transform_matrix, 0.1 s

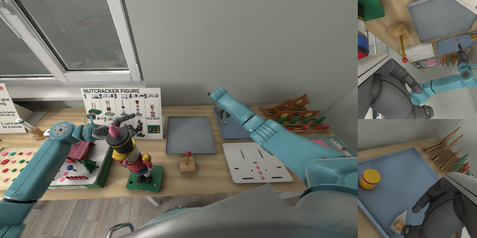R 528 -444 67, 0 1 -100, -4 -100 -1, 14, tips 15 26 124, 15 67 125, 7 44 74. L 439 54 285, 16 -89 43, 43 45 78, 14, tips 15 -26 125, 15 -68 125, 7 -43 74. Base. Head -16 48. Camera 112 -22 623, 64 -18 -74, -28 -96 0
right matrix: 0.999 -0.037 0.004 0.528 -0.037 -0.999 0.013 -0.444 0.004 -0.013 -1.000 0.067; gripper: 0.014; thumb: 0.015 0.026 0.124; index: 0.015 0.067 0.125; middle: 0.007 0.044 0.074
left matrix: 0.889 0.428 0.163 0.439 -0.054 0.453 -0.890 0.054 -0.455 0.783 0.426 0.285; gripper: 0.014; thumb: 0.015 -0.026 0.125; index: 0.015 -0.068 0.125; middle: 0.007 -0.043 0.074
base: 0.000 0.000 0.000
head: -0.279 0.839

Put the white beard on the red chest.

right matrix: 0.998 -0.060 -0.004 0.527 -0.060 -0.998 -0.002 -0.443 -0.004 0.002 -1.000 0.061; middle: 0.006 0.044 0.074
left matrix: 0.890 0.423 0.172 0.451 -0.046 0.456 -0.889 0.021 -0.454 0.783 0.426 0.268; middle: 0.006 -0.044 0.073
